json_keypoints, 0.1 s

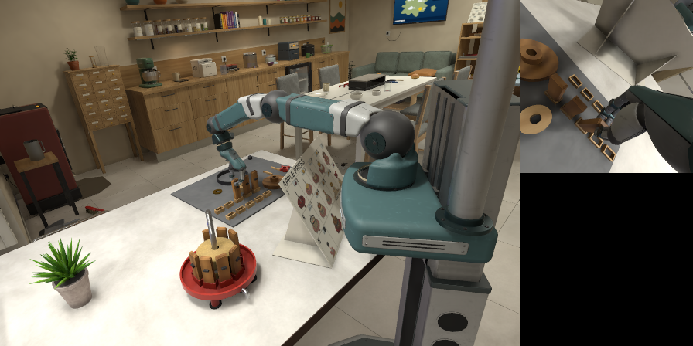R 578 -338 107, 24 -5 -97, -88 42 -24, 8, tips 15 34 125, 24 57 126, 6 57 125. Base. Camera 153 719 656, 26 -87 -42, -96 -25 -9
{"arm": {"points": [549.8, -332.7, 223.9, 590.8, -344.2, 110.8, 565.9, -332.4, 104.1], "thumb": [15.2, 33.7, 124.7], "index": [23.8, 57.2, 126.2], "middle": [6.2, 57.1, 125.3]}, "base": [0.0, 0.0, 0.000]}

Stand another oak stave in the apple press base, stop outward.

{"arm": {"points": [550.2, -327.2, 228.9, 587.6, -336.6, 114.8, 570.0, -328.4, 110.1], "thumb": [16.2, 44.4, 121.6], "index": [22.5, 49.8, 123.5], "middle": [6.1, 53.6, 123.3]}}
